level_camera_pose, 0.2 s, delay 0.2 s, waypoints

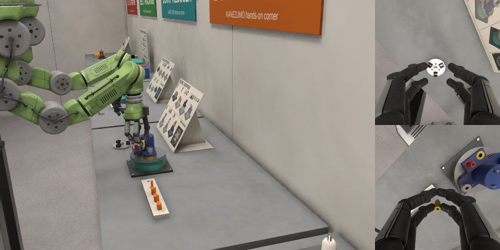R -200 479 1347, 2 100 0, 38 0 92, 0, tips 18 -7 144, 18 5 143, -18 12 146, -18 -12 146. L -314 485 1784, 0 100 0, 94 0 -35, 39, tips 18 28 147, 18 -27 146, -18 -28 146, -18 28 147. Base. Camera 645, -1 30 95, 100 3 0
R450620587502600500538500592000t500500500i500500500m500500500r500500500 L421621696500600500594500465039t500500500i500500500m500500500r500500500 B500500500

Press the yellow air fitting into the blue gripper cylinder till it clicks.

R444614609500600500534500594000t500507497i500491495m500483493r500517493 L421621696500600500594500465040m500499500
